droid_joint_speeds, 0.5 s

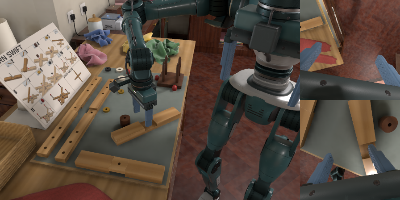R joints 76 53 -88 104 80 -83 -110, 446 -240 119, 0 0 -100, -31 -95 0, 72. L joints 118 21 -95 72 -67 102 -127, 503 97 416, 0 0 -100, 0 100 0, 110. Torso joints 479. Base. Camera 890 199 645, -59 -54 -59, -67 74 0

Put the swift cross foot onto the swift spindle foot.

[-0.11, -0.73, 0.07, -1.05, -0.09, 0.08, 0.82, 0.34, 0.00, 0.00, 0.00, 0.00, 0.00, 0.00, 0.00, 0.00, 0.000, 0.000, 0.000, 0.000]
